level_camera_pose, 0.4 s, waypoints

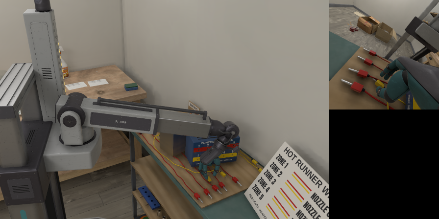R 222 988 1177, 9 99 -10, -95 5 -31, 28, tips 15 26 122, 24 69 123, 6 69 123, -9 32 78, -18 33 70. Base. Camera 1884, 1 48 88, 100 -1 0
R555747544509599490405505469028t500500500i500500500m500500500r500500500l500500500 B500500500

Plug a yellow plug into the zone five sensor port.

R556751544509599490405505469028t499500500i501500499r500500499
